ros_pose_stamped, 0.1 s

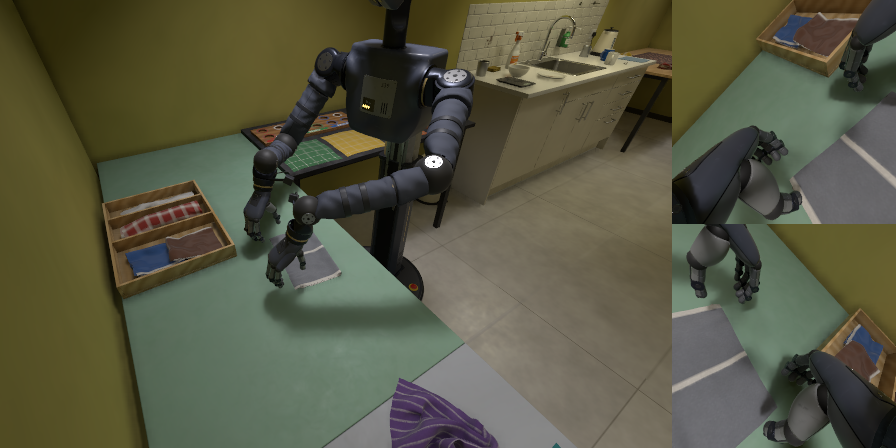R 534 -111 61, -26 8 -96, 96 5 -26, 68, tips 15 5 124, 21 89 125, 4 88 125, -13 88 122, -28 91 109. L 622 73 60, -25 9 -96, -81 52 26, 53, tips 15 -13 124, 21 -81 125, 4 -81 125, -13 -81 121, -27 -83 110. Base. Camera 1058 568 732, -63 -48 -61, -62 78 2
right_pose: {position: {x: 0.5338, y: -0.1109, z: 0.0612}, orientation: {x: -0.688, y: -0.713, z: 0.064, w: 0.123}}
right_gripper: {position: 0.0679}
right_thumb: {thumb_x: 0.0152, thumb_y: 0.0055, thumb_z: 0.1243}
right_index: {index_x: 0.0213, index_y: 0.0886, index_z: 0.1255}
right_middle: {middle_x: 0.0036, middle_y: 0.0881, middle_z: 0.1254}
right_ring: {ring_x: -0.0130, ring_y: 0.0883, ring_z: 0.1219}
right_little: {little_x: -0.0276, little_y: 0.0907, little_z: 0.1087}
left_pose: {position: {x: 0.6221, y: 0.0733, z: 0.0603}, orientation: {x: 0.477, y: -0.869, z: -0.101, w: 0.086}}
left_gripper: {position: 0.0534}
left_thumb: {thumb_x: 0.0150, thumb_y: -0.0129, thumb_z: 0.1241}
left_index: {index_x: 0.0212, index_y: -0.0811, index_z: 0.1251}
left_middle: {middle_x: 0.0038, middle_y: -0.0813, middle_z: 0.1253}
left_ring: {ring_x: -0.0128, ring_y: -0.0810, ring_z: 0.1213}
left_little: {little_x: -0.0274, little_y: -0.0832, little_z: 0.1097}
base: {forward: 0.0000, left: 0.0000, turn_left: 0.000}

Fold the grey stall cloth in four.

right_pose: {position: {x: 0.5270, y: -0.1081, z: 0.0619}, orientation: {x: -0.643, y: -0.755, z: 0.058, w: 0.110}}
right_gripper: {position: 0.0703}
right_thumb: {thumb_x: 0.0153, thumb_y: 0.0039, thumb_z: 0.1242}
right_index: {index_x: 0.0212, index_y: 0.0897, index_z: 0.1254}
right_middle: {middle_x: 0.0036, middle_y: 0.0891, middle_z: 0.1254}
right_ring: {ring_x: -0.0130, ring_y: 0.0899, ring_z: 0.1212}
right_little: {little_x: -0.0273, little_y: 0.0907, little_z: 0.1089}
left_pose: {position: {x: 0.6136, y: 0.0747, z: 0.0600}, orientation: {x: 0.509, y: -0.853, z: -0.087, w: 0.076}}
left_gripper: {position: 0.0542}
left_thumb: {thumb_x: 0.0151, thumb_y: -0.0123, thumb_z: 0.1241}
left_index: {index_x: 0.0212, index_y: -0.0815, index_z: 0.1251}
left_middle: {middle_x: 0.0038, middle_y: -0.0816, middle_z: 0.1253}
left_ring: {ring_x: -0.0128, ring_y: -0.0812, ring_z: 0.1212}
left_little: {little_x: -0.0272, little_y: -0.0842, little_z: 0.1097}
base: {forward: 0.0001, left: 0.0000, turn_left: 0.000}
